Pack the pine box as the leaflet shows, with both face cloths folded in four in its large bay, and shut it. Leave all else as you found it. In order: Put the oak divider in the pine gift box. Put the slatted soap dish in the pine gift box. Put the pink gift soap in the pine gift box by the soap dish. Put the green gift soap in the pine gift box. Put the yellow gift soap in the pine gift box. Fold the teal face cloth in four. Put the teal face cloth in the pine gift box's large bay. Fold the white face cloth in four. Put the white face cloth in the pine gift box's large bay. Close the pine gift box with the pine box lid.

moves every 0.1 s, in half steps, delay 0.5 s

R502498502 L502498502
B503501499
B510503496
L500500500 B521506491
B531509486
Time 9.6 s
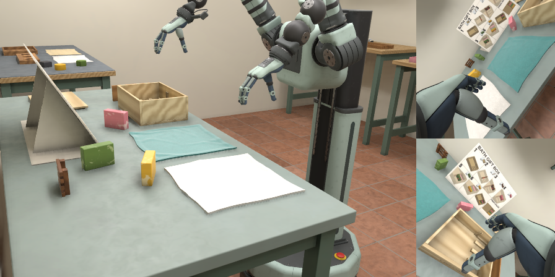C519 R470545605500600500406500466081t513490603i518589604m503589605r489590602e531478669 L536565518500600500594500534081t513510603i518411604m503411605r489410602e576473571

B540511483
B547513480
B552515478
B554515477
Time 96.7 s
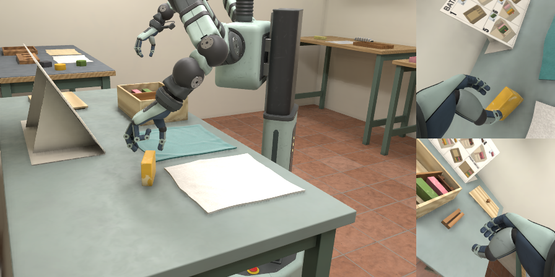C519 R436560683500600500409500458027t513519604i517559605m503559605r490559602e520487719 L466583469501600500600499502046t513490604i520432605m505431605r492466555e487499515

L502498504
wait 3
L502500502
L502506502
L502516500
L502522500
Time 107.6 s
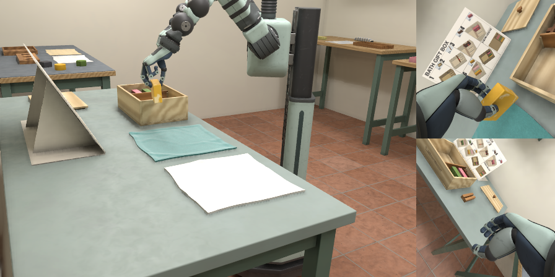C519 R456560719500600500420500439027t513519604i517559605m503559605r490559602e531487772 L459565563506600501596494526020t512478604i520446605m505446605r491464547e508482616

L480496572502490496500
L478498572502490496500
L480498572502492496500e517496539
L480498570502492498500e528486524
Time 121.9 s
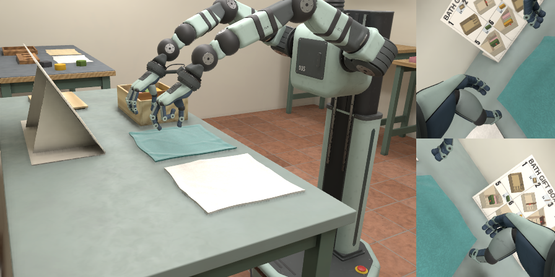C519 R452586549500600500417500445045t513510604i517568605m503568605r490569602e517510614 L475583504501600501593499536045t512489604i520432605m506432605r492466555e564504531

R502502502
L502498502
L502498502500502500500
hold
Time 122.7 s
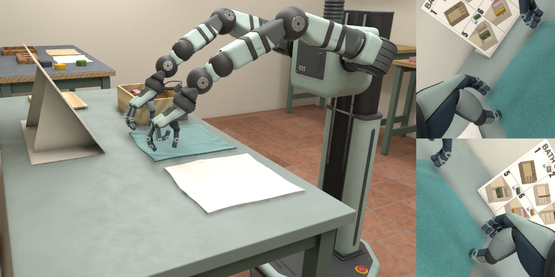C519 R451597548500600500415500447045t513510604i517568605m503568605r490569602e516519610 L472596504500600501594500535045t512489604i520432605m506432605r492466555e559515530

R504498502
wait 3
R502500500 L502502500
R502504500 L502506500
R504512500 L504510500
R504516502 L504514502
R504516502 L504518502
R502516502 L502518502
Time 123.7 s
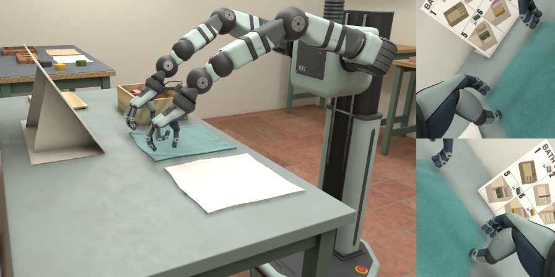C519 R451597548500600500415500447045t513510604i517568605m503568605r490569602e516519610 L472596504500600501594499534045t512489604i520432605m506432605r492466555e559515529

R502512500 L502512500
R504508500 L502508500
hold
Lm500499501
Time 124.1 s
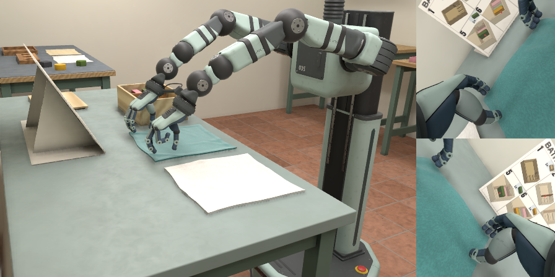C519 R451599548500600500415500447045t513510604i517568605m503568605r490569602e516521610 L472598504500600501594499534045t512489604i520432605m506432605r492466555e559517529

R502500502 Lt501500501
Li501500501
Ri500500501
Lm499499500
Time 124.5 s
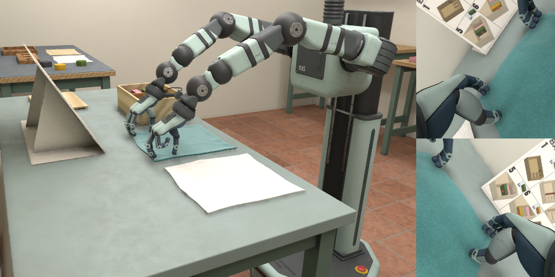C519 R451602548500600500415500447045t513510604i517568605m503568605r490569602e515523609 L472601504500600501594499534045t512489604i520432605m506432605r492466555e558519529

Li500499500
Lm499499500
R502502502500500502500t500504501i500497500m500496500r500497500 L504502502498500500500t500497500i500504500m500504500
R502502502498500504500t500506500i500495499m500495500r500495500 L504502502498500502500t500496500i500505500m500505500
Rt500505500i500495499m500495500 L504502502498500504500t500496500i500505500
Rt500505500i500494500m500495500r500495500 Lt500495500i500506500m500505500
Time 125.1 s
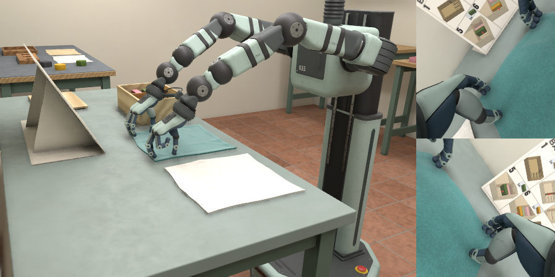C519 R451602548500600500415500447045t513510604i517568606m503568605r490569602e515523609 L472601504500600501594500534044t513489605i520433606m505432605r492466555e558519529

Rt500504500m500495500r500495500 Li500506500m500505500
Rt500504500i500496500m500495500r500495500 Lt500495500i500506500m500505500
Rt500504500i500494500m500495500r500495500 Lt500494500i500507500m500505500
Rt500504500i500494500m500495500r500495500 Lt500494499i500507499m500505500
Rt500504500i500495500m500495500r500495500 Lt500493499i500507499m500505500
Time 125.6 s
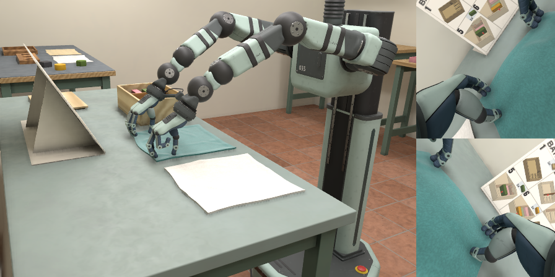C519 R451602548498600500416498447038t513514604i517564605m503564605r490565602e515522610 L472601504498600500594502534039t513487605i520436606m505436605r492466555e558519529

Rt500505500i500494500m500495500r500495500 Lt500493500i500506500m500505500
Rt500505500i500494500m500495500r500495500 Lt500495500i500505500m500505500
Rt500505500i500494500m500495500r500494500 Lt500495500i500505500m500505500
Rt500505500i500493500m500495500r500494500 Lt500494500i500506500m500505500
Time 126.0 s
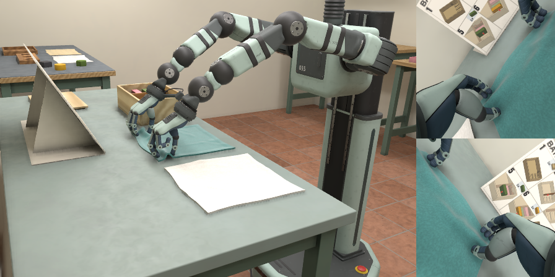C519 R451602548498600500416498447029t513517604i517559605m503559605r490559602e515522610 L472601504498600500594502534029t513484605i520443606m505442605r492466555e558519529

Rt500505500i500493500m500495500r500494500 Lt500494500i500506500m500505500
Rt500505500i500493499m500495500r500494500 Lt500494500i499507499m500505500
Rt500506500i500492498m500495500r500494500 Lt500493500i499507498m500505500
Rt500506500i500493498m500495500r500494499 Lt500492499m500506499
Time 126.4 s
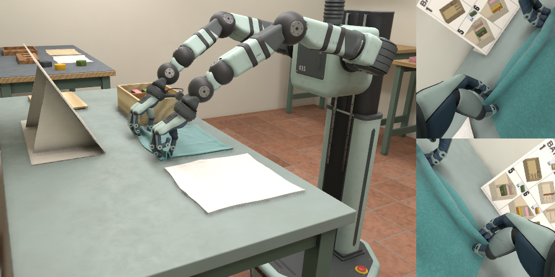C519 R451602548498600499416498446018t513522605i518552606m503553605r490552602e515522610 L472601504498600500594502534015t513477605i520450606m505448605r492466555e558519529

Rt500507500m500495500r500495499 Lt500496499m500506499
Rt500503499m500494499 Li499502499m500507499
Rt500507498i499497499m500498499 Lt500491498i498503499m499503498
Rt501513496i499494498m500497498 Lt501486496i498505498m499504497r500500498
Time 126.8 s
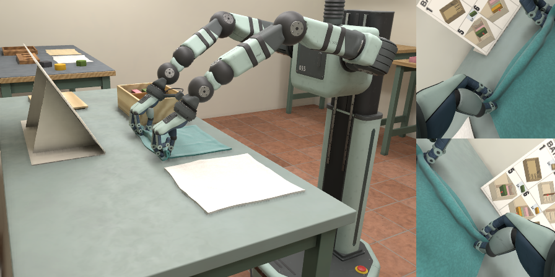C519 R451602548498600499416498446007t513527605i518545606m504547605r490545603e515522610 L472601504498600500594502534005t513472605i521456606m505453606r492466555e558519529

Rt501517495i499492497m500496498 Lt501483495i498507498m499505496
Lr500500497
Lt501484495
Lr500500498
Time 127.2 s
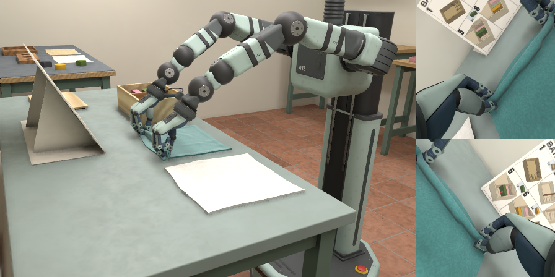C519 R451602548498600499416498446002t513527606i518542606m503542606r490539602e515522610 L472601504498600500594502534003t513473606i521457606m506457607r492466555e558519529

Lr500500498
Lr500500498
Lr500500498
Lr500500498
R502500504t502521493i498490496m501494497 L504502500t502479492i496509496m499509495r500499498
R504498504t503526489i498487494m501493496 L504498500t502474489i496511495m499511494
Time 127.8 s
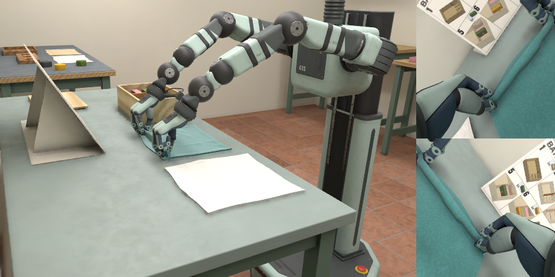C519 R451602548498600499416498446001t512529605i518542605m503542606r490539602e515522610 L472601504498600500594502534002t513471606i521458606m506456606r492466552e558519529

R504490504498500502500t503526489i498486494 L506492501t503473489i496512495r500499499
R508482505t503526489m501493496 L510482503500500502500r500499499
R513472507498500502500 L515472507498500504500
R517466511498500504500e498478518 L517464509t502473489m497512494
R519464512498500504500m500492496 L521464512498500504500
R521464512496500504500t502526489 L523466512499500506500
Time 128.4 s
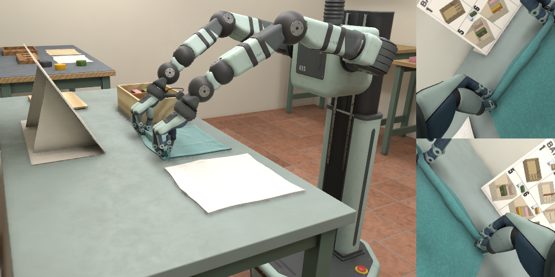C519 R451601548498600500416498446000t512529605i517542605m503542606r490539602e515522610 L472601504498600500594502534001t513471605i520457606m506456606r492466549e558518529

R523466512496500504500 L525468512499500506500t503473489
R527470512497500506500 L527470512497500506500
R531474515497500506500 L531472513497500506500
R534478517495500506500 L533476515497500506500e518466502
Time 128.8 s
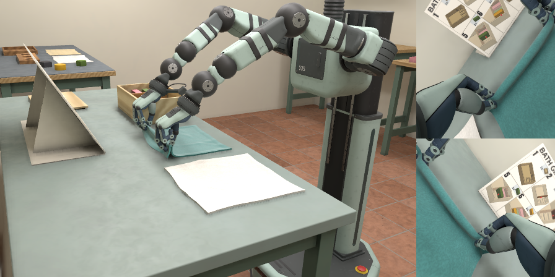C519 R453597549496600498416496446000t513530605i519541605m504542606r490539602e515517613 L474596505496600499594504534000t513470606i522458605m506456606r492464547e560512531

R536484519495500506500 L536484517497500508500e520470496
R538492519497500508500 L538492517497500508500
R538498519497500506500 L538498517497500508500
R538500519497500506500 L538498519499500506500
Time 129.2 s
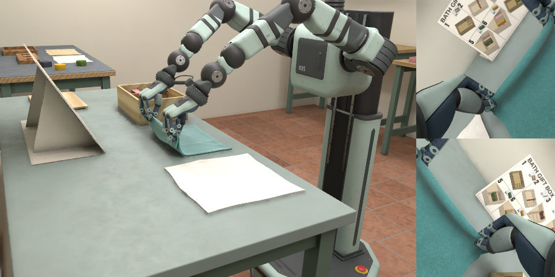C519 R457590551492600496416491447000t513530605i519541605m502541605r490538602e516509619 L479590507492600498594508534000t513469605i522458605m501458605r492464547e563503533

R538500521495500506500 L540500519499500506500
R540500521497500506500t502526489 L540500519497500508500e513484493
R540504519497500506500 L538506519497500508500e511490485
R535514515497500506500 L534514517497500506500e503500492
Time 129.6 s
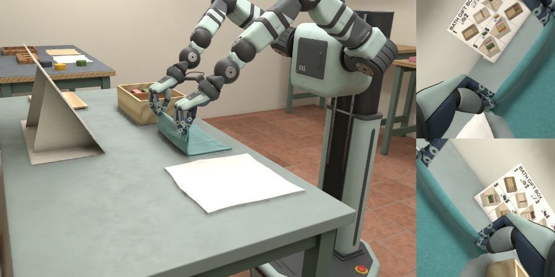C519 R464587555487599493417485447000t513530605i519542605m502541605r490538602e517503624 L486586511486599495593514534000t513469605i522458606m501458605r492464547e568496534

R529524516497500506500 L531524513499500506500e494508501
R527528516496500504500 L527528514499500506500e490512503
R525528514 L525530512
R525530512500500502500 L525530512
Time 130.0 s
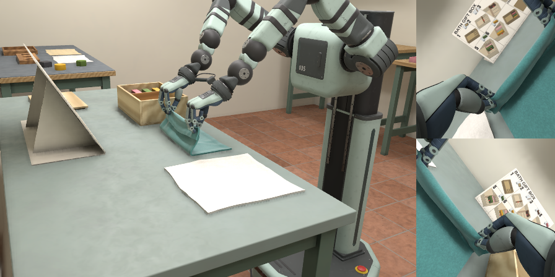C519 R472587559482598489417480448000t513530605i519542605m502541605r490538602e518500628 L493586515481598493592520534000t513469605i522458606m501458605r492464547e571491536

R523528508 L523528510
R517524507 L517524507e489516489
R512520505 L512518505e492514481
R508512503 L508512503e496512478
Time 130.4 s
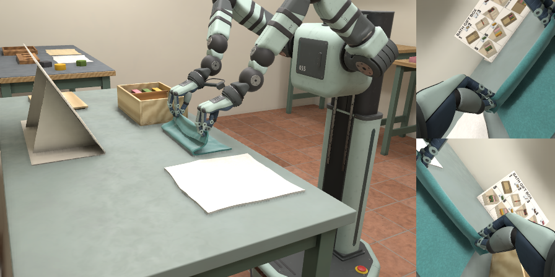C519 R477590561478597487418475448000t513530605i519542605m502541605r490538602e517501629 L499590517477597492591524534000t513469605i522458606m501458605r492464547e571491535

R506506503 L506506503e499510484
R504502502 L504502502
hold
hold
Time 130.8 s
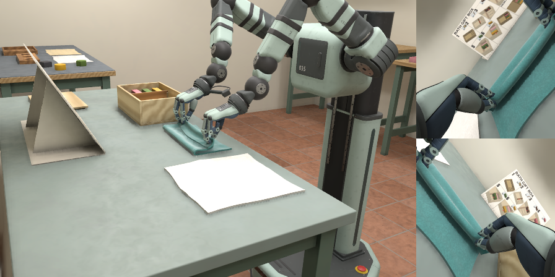C519 R482597563478597487418474448000t513530605i519542605m502541605r490538602e516503628 L503597520476597492591525533000t513469605i522458606m501458605r492464547e569494535

hold
L502500500
R502500500
hold
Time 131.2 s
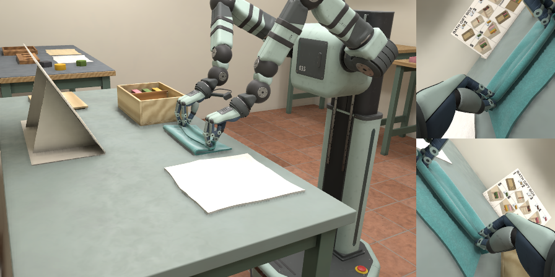C519 R483599564478597487418474448000t513530605i519542605m502541605r490538602e516505627 L505599520476597492591525533000t513469605i522458606m501458605r492464547e569495532

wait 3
R502498502502500496500t502521492i497491496m502497498r499503501 L504498502502500496500t502480492i496508497m503507496
R506498501505500490500t500503498i499507501m500510501r498514502 L506498503503500490500t500498498i499494501m504493500r500501503
R508498503507500487500t500484500i500525502m500525501r498528501 L508498503505500488500t500517499i499477501m503477500r500502506
R510498505509500489500t500478499i500525500m501528500r499527500 L510498503505500488500t499523499i500472500m501478500r500502506
R510496505507500489500t500477499i499521498m501520498r501517499 L512496505505500486500t499523499i499476497m501478499r500500505
R512496503507500487500t500488500i499511498m501509499r502509499 L513498507505500486500t500512499i498488497r500500503
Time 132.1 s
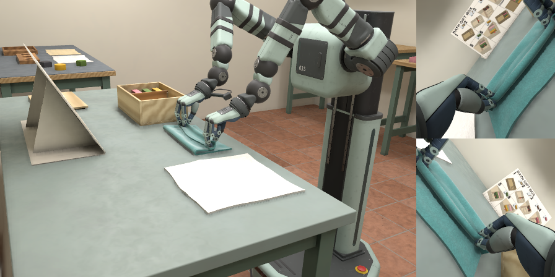C519 R483599564478597487418474448000t513530605i519542605m502541605r490539602e516505627 L505599520476597492591525534000t513469605i522458606m501458605r492464547e569495532

R514498505507500489500t500496500i500505499 L513498507505500488500t500504500i499497499m500494500
R517498507507500491500i500501500 L515498509503500492500
R519498508503500494500 L517498509503500494500
R519498510502500496500 L521500510501500494500m500501500
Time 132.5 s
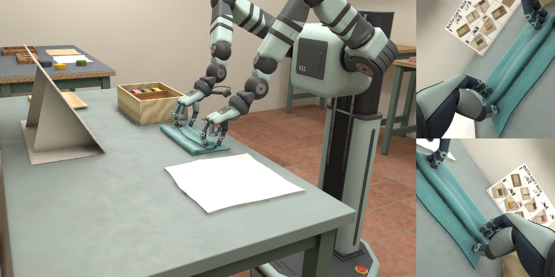C519 R484600565485599492417483447029t513519605i518561607m502562607r488562603e516503628 L506599521484599495592517534028t513481605i521440607m505440606r492466553e570494531

R521498512502500498500 L523498510
R523498512e498500504 L525498512
R527498512 L525498512
R527498512 L527498514
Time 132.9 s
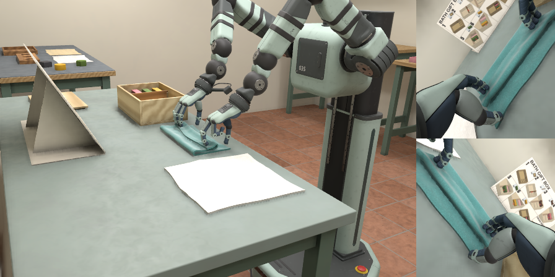C519 R487599566493600496416492447050t512508605i517571605m503571605r489571602e517502628 L509599522493600498594508535051t513492604i520429605m505429605r492466555e572492532

R527496514 L527496514
R527494514 L527494514
R527488512 L525490512
R525484512 L523486512
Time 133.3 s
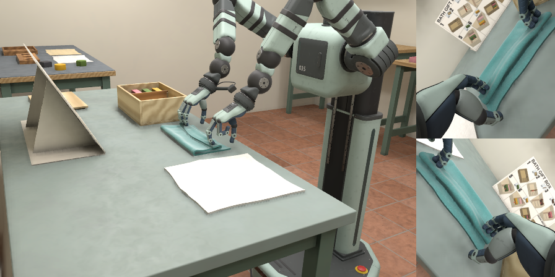C519 R492599568495600498416494447050t512508605i517571605m503571606r490571602e518500629 L514599524496600498594505535050t512492605i520429605m505429605r492466556e573490533

R521478508 L519478510
R515474507 L515474507
R510482505 L510482503
hold
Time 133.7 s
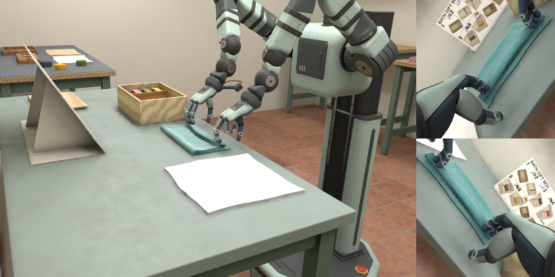C519 R497598571495600498416494447050t512508605i517571605m503571606r490571602e518499629 L519598527495600498594505535050t512492605i520429605m505429605r492466556e574488534

hold
hold
hold
R502496498500498500500t500498500i500502500m500502500r500502500 L504496500
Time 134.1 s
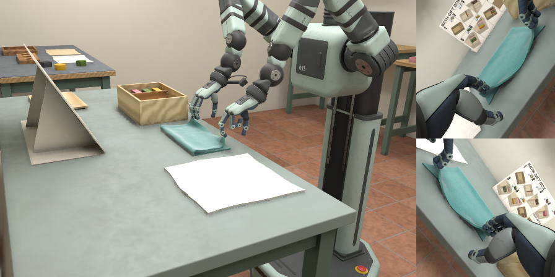C519 R501594573495600497416494447050t512508605i517571605m503571606r490571602e521495631 L522594529495600498594505535050t512492605i520429605m505429605r492466556e578484536

R500494496500494500500t500495500i500505500m500505500r500505500 L504494496
R499492492500488498500t500493500i500507500m500506500r500506500 L503492492502500500500
R497492488502482498500m500505500 L503490490502498498500
R497488484502476498500 L505486486
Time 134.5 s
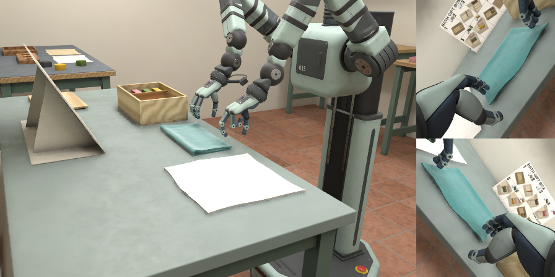C519 R501594573495600498416495447050t512508605i517571605m503571606r490571602e521494631 L522594529496600498594505535050t512492605i520429605m505429605r492466556e579484536

R496488480502472498500 L506484481502498498500
R494486478502468498500 L508480477502498498500
R494488474502464498500 L510478471502498496500
R494490474502464498500 L509476467502498496500
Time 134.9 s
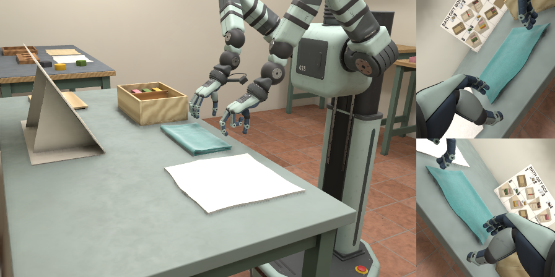C519 R501593571496600498419496442061t512503605i517576606m503576606r489576603e521494633 L523592528496600499594504535050t512492605i520429605m505429605r492466556e579483535

R496492474502464500500 L509474465502498496500
R496494474502464500500 L510474459500498498500
R496494474500464500500 L512474457
R496496474500464500500e488520497 L512474455
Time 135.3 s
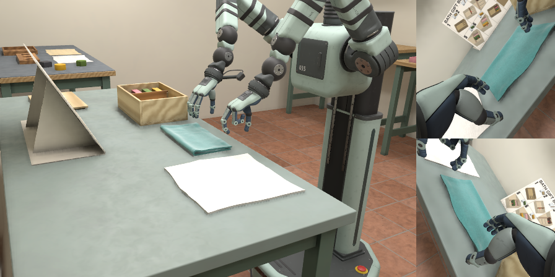C519 R499591567498600499433498426064t512501605i517578605m503578606r489577602e520495638 L524589523498600500593502536050t512492605i520429605m505429605r492466556e583481532

R496498474500464500500e487522493 L512474453
R496500474500464500500 L512476453
R496500474500464500500 L512476451
R496502474500466500500 L512476453
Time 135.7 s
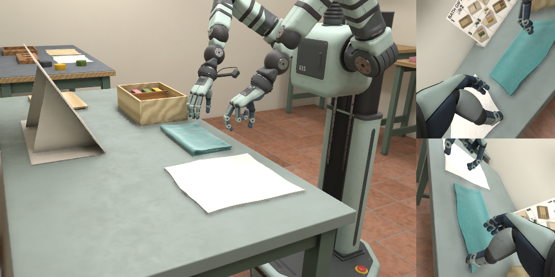C519 R498589561499600500455500411064t512501605i517578605m503578606r489577602e518497639 L525584515500600500593500538050t512492605i520429605m505429605r492466556e589478528

R496506472500464500500 L514478453
R496508472500464500500 L512480455
R496510474500464500500 L510482459
R496510474500464500500 L511486463500502500500
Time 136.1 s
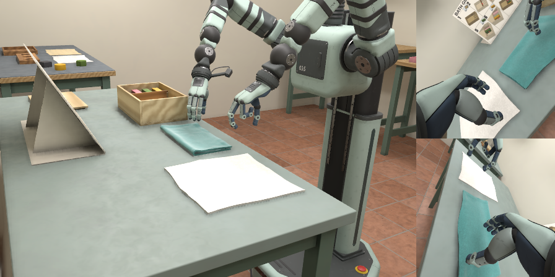C519 R496589556499600500480500402064t512501605i517578605m503578606r489577602e516501638 L527579506500600500593500538050t512492605i520429605m505429605r492466556e595477522

R496512474500464500500 L509486467
R496512474500466500500 L510488471
R496512476498470500500 L508490475
R498510482498474500500 L506492481
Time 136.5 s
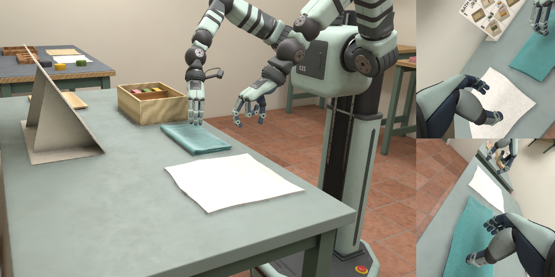C519 R495591550499600500506500400064t512501605i517578605m503578606r489577602e515505632 L530575495500600500593500538050t512492605i520429605m505429605r492466556e601476517

R499510486500480500500 L505494488
R499506492500486500500 L505494492
R499504494500492500500 L504496496
R500502500500496500500
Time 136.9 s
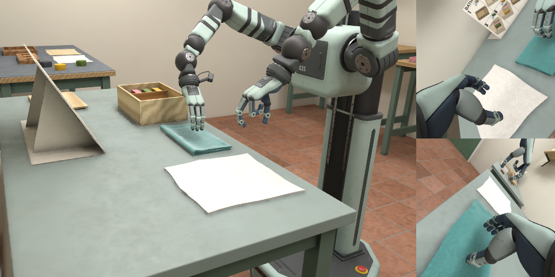C519 R494593544499600500531500405064t512501605i517578605m503578606r489577602e514510624 L531572488500600500593500537050t512492605i520429605m505429605r492466556e605476514

hold
R500498502
hold
hold
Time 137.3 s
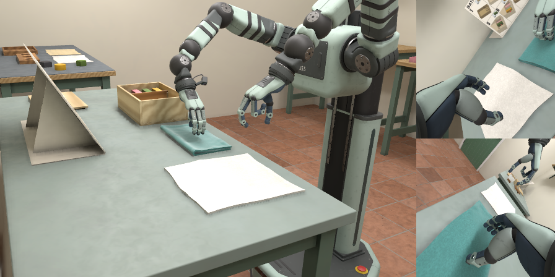C519 R494595541499600500543500410064t512501605i517578605m503578606r489577602e514515618 L532572486500600500593500537050t512492605i520429605m505429605r492466556e606477513

hold
hold
hold
R500498504 L500498504
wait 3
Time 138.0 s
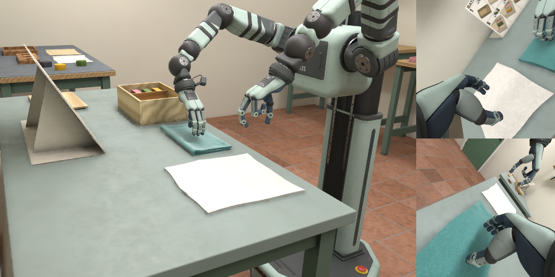C519 R493596540500600500544500410064t512501605i517578605m503578606r489577602e514516618 L532571485500600500593500537050t512492605i520429605m505429605r492466556e606477512

R502500502
R502502502
R502506502
R502510502
R502516502
R502518504498500500500
R502516504
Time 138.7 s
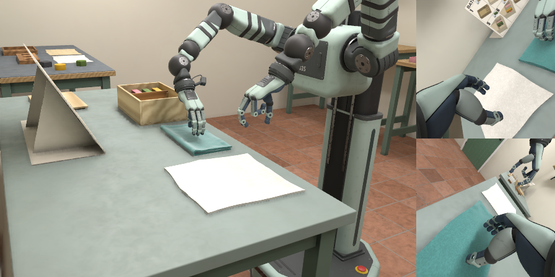C519 R493596541500600500544500410064t512501605i517578605m503578606r489577602e514516618 L532571486500600500593500537050t512492605i520429605m505429605r492466556e606477513

R500512502
R500508502
hold
R502502502
